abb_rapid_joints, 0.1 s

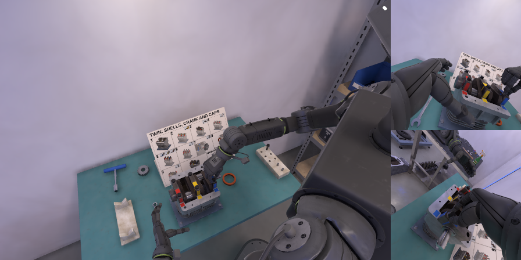R joints 30 31 -61 106 50 -58 -15, 402 -4 226, 0 0 -100, 30 96 0, 2, tips 10 29 105, 16 49 106, 6 38 58, -9 35 52, -18 34 47. L joints 37 62 -97 89 56 42 67, 416 206 226, 13 -92 -36, -98 -7 -20, 81, tips 12 25 95, 18 -104 95, 3 -104 96, -10 -104 93, -24 -101 75. Torso joints 937. Base. Camera 138 363 976, 48 -50 -72, -75 -66 -4
T_ROB_R: MoveAbsJ [30.1,30.8,-61.0,106.2,49.8,-57.6,-15.1], vmax, fine, tool0;
T_ROB_R: g_MoveTo 2.4;
T_ROB_R: Set_thumb [9.9,28.6,105.0];
T_ROB_R: Set_index [15.7,49.4,106.3];
T_ROB_R: Set_middle [5.8,37.8,58.2];
T_ROB_R: Set_ring [-8.7,35.1,51.9];
T_ROB_R: Set_little [-18.4,33.9,47.2];
T_ROB_L: MoveAbsJ [36.6,62.5,-97.4,89.2,56.1,42.5,66.6], vmax, fine, tool0;
T_ROB_L: g_MoveTo 80.6;
T_ROB_L: Set_thumb [12.4,25.1,95.0];
T_ROB_L: Set_index [17.6,-103.5,95.3];
T_ROB_L: Set_middle [3.4,-103.9,96.2];
T_ROB_L: Set_ring [-10.4,-104.5,92.8];
T_ROB_L: Set_little [-24.4,-100.7,75.2];
Set_torso [937.2];
Set_base [0.0,0.0,0.0];

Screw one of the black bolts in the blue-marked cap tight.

T_ROB_R: g_MoveTo 0.0;
T_ROB_R: Set_thumb [16.9,39.6,101.0];
T_ROB_R: Set_index [14.7,38.4,102.4];
T_ROB_R: Set_middle [5.8,37.7,57.3];
T_ROB_R: Set_ring [-8.8,34.5,51.2];
T_ROB_R: Set_little [-18.2,33.9,47.4];
T_ROB_L: Set_thumb [12.9,25.8,94.0];
T_ROB_L: Set_index [17.5,-103.8,94.8];
T_ROB_L: Set_middle [3.5,-104.7,96.4];
T_ROB_L: Set_little [-24.3,-100.3,75.8];
